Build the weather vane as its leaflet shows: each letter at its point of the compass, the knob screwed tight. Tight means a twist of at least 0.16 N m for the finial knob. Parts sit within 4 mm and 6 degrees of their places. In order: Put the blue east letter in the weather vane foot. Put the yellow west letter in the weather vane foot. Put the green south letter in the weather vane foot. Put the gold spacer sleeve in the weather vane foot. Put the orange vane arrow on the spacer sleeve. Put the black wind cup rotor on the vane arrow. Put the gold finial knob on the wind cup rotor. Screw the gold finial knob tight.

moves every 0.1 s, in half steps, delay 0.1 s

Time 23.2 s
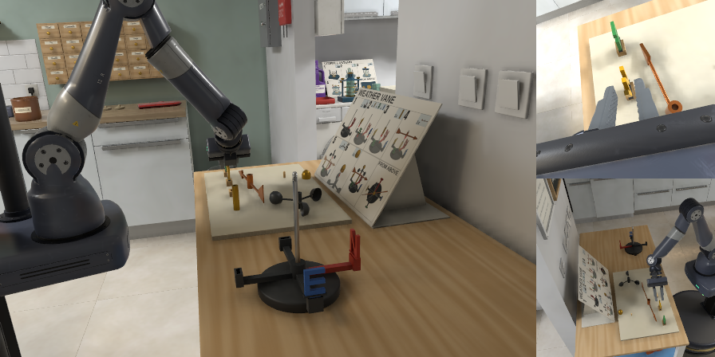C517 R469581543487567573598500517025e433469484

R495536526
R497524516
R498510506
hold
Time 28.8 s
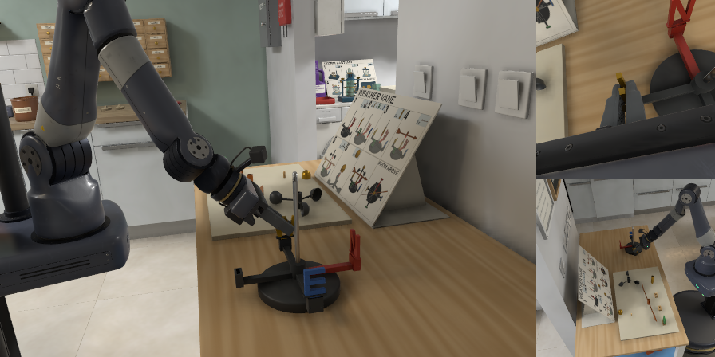C517 R508583433572568512516500401006e429469446

hold
hold
hold
hold
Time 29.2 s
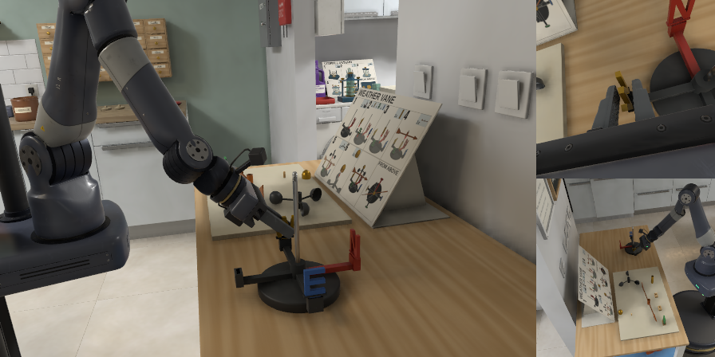C517 R508583433572568512516500401020e430469445

hold
R484482497
R468460496500500500530
R452430496
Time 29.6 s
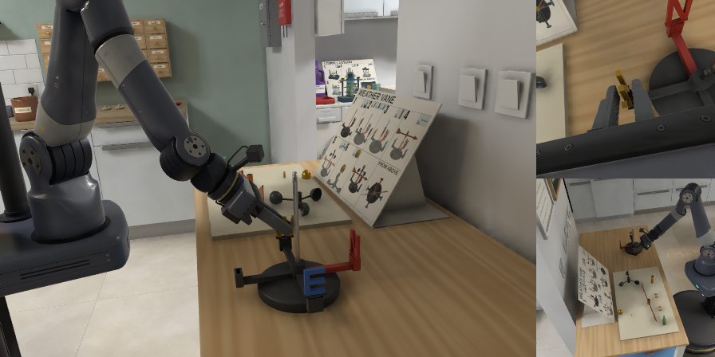C517 R506581432572568512516500401020e428468446

R450408498
R462388508
R481380517
R491380524
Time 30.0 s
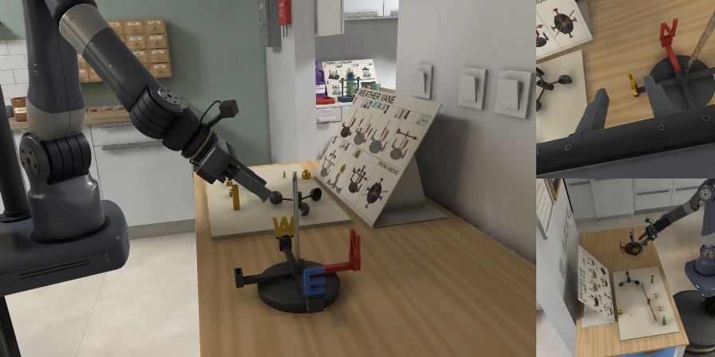C517 R497560433572568512516500401050e408459455

R491380530
R484396551
R477410573
R472440595
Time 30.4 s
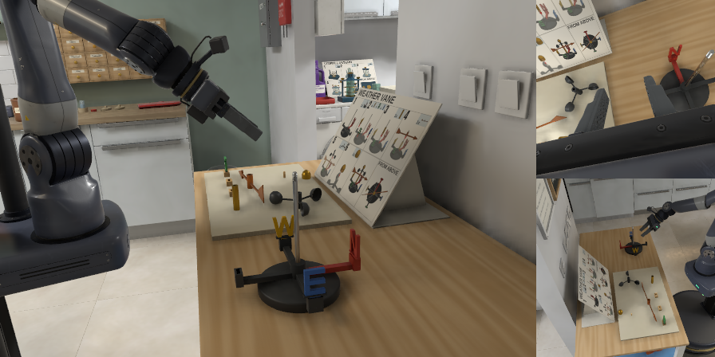C517 R494535442572568511516500401050e388456468

R469468608502498500500
R465488614
R465500614
R469506606
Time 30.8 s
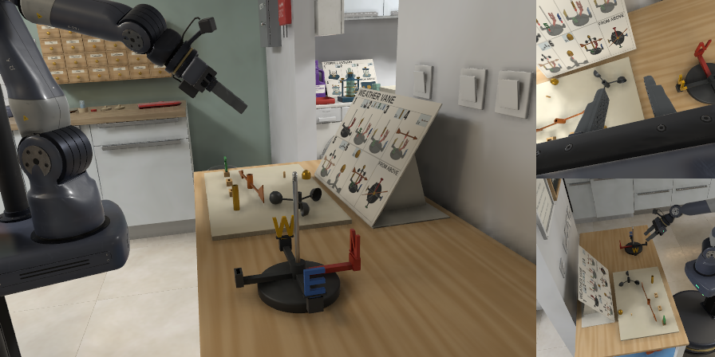C517 R487528465572568512516500401050e369458472

R474506593
R476506585
R478504581
R476506581
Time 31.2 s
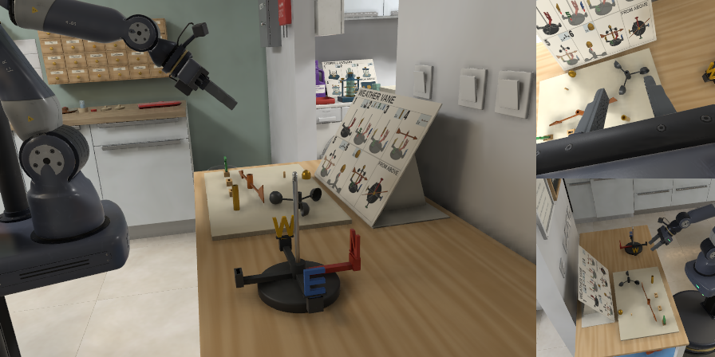C517 R481529485573568512517499401050e361460464

R476506583
R474506593
R471506601
R467506612
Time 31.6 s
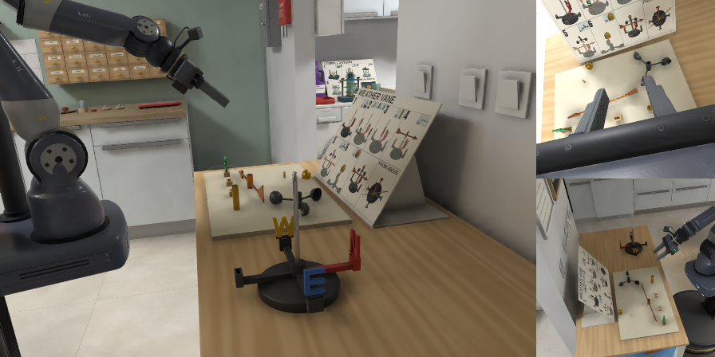C517 R476530505573567512517499401050e366459455

R467508616504500500500
R467516618
R465526618
R467538616500498502500
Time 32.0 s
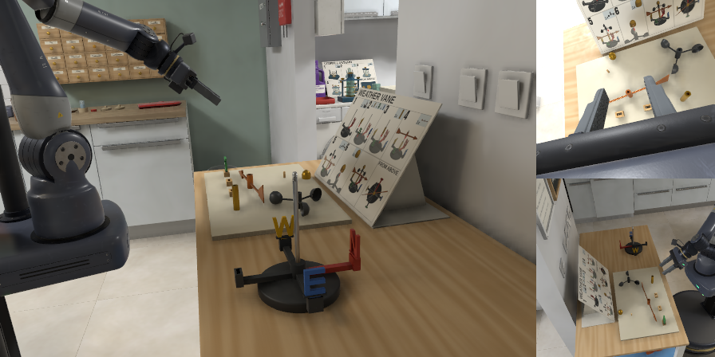C517 R468533530574567512517500401050e380456458

R471552605
R472568595
R474582587
R479596573
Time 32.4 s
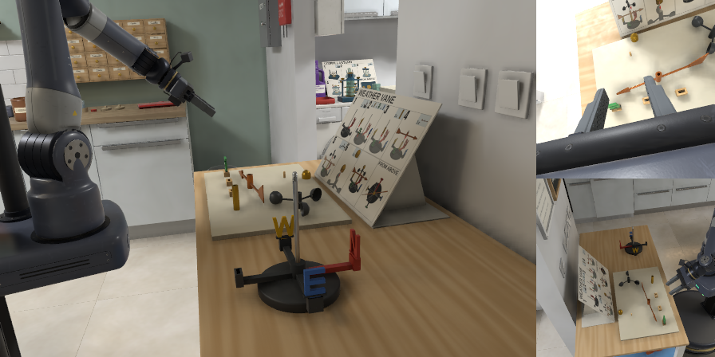C517 R461545553573567513517500402050e392456478

R485606559
R490606543
R493596528
R495578516
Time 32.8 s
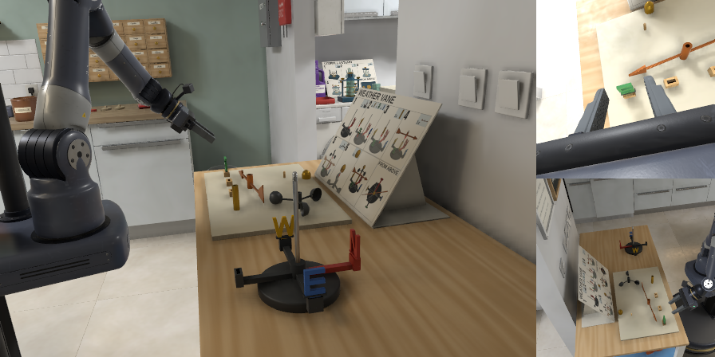C517 R458567565573567513517500402050e398463502

R496554508
R498530502
R500514500
hold
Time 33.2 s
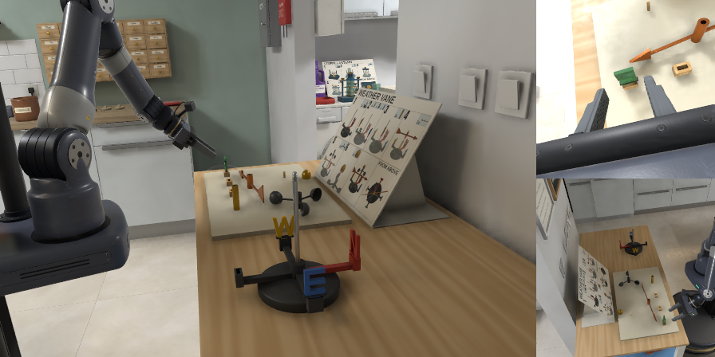C517 R457578568573567513518500402050e401468513

hold
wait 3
R502500496
hold
R500498496
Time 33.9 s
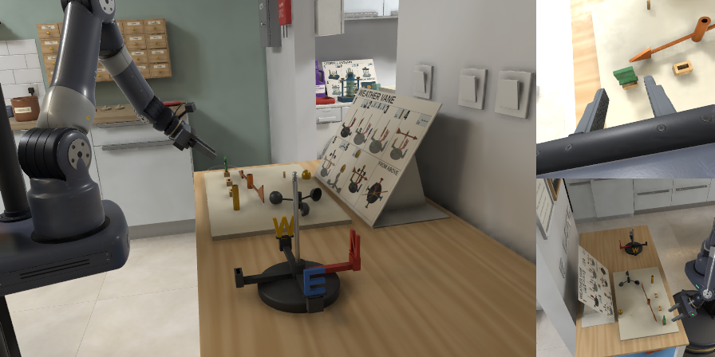C517 R457578567573567513518500402050e401469513

hold
hold
R516514501
R534528504
R542534506500498498500
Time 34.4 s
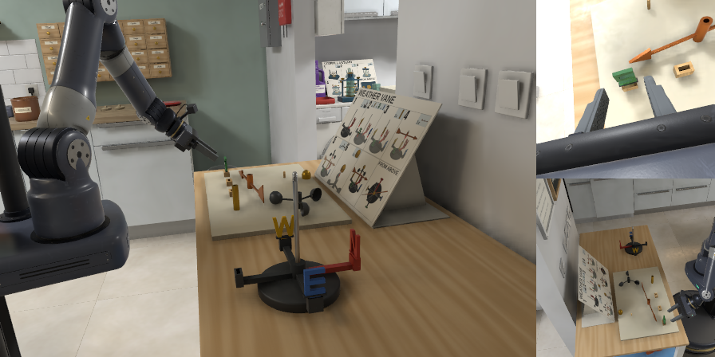C517 R460580568573567513518500402050e402469514

R542534504
R532526502
R520518501
R508506500
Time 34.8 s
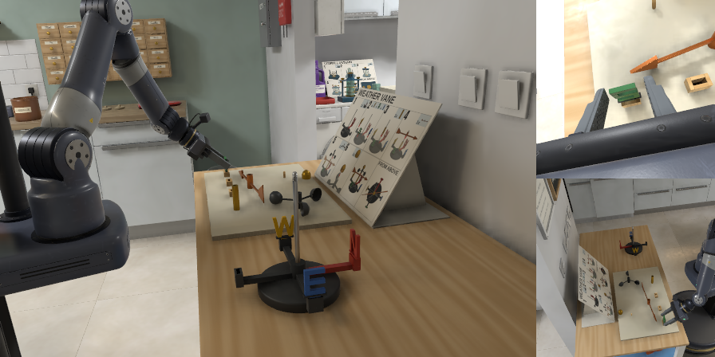C517 R468587569573567513518500402050e408475520

hold
R500498498
R500498498502500500460
R500500498500500500460
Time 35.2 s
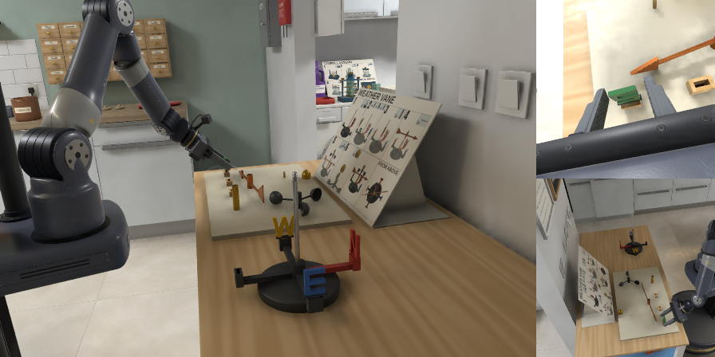C517 R468588569573567514519500402048e409475521

R500498498500500500460
R500498498500500500465
hold
hold
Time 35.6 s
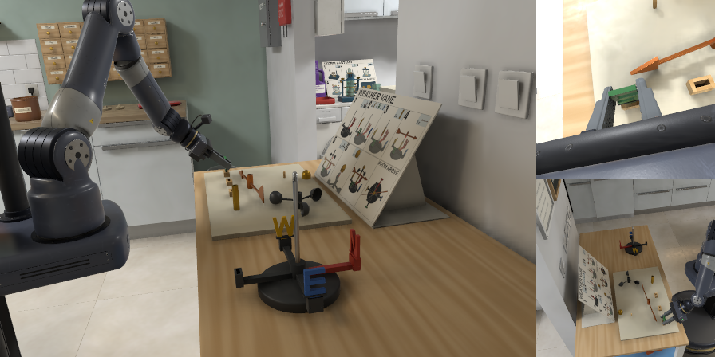C517 R468588569573567514518500402029e409475521

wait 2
R500474496
R500450492500500502500
R500436466498500510500
R503438434497500518500
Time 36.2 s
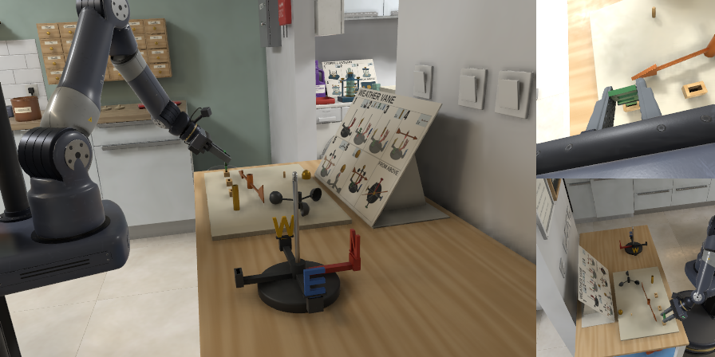C517 R468581568572568514519500402029e407472517

R505462404495500526500
R507492386493500530500
R508502381493500530500
R508502381495502528500
